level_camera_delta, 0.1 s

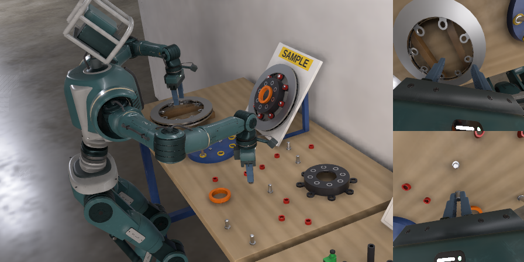R 63 907 1396, 1 100 0, -9 0 -100, 11. L -185 841 1962, 1 100 0, -26 0 -96, 62. Base. Camera 968, -6 45 89, 99 13 0

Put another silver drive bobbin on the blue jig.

R480494552500494500496 B500500500
